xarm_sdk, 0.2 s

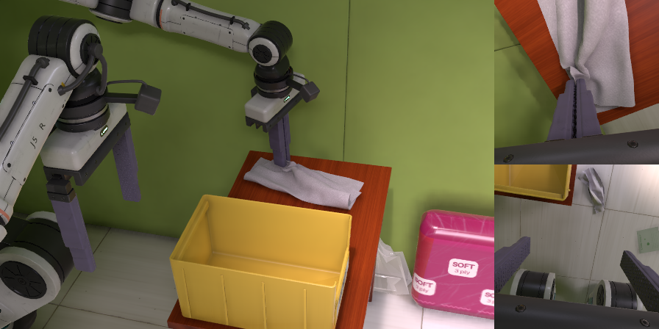R 371 32 553, 0 0 -100, 0 -100 0, 128. L 495 467 371, 3 10 -99, -35 -93 -11, 2. Camera 752 -518 1107, -26 76 -59, 96 28 -6
right.set_servo_cartesian([371.4, 31.6, 552.7, 180.0, 0.0, 0.0])
right.set_gripper_position(850)
left.set_servo_cartesian([494.9, 467.0, 370.7, -173.9, 0.7, -20.8])
left.set_gripper_position(13)

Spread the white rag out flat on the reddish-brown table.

left.set_servo_cartesian([494.9, 467.2, 370.7, -173.8, 0.7, -20.8])
left.set_gripper_position(113)
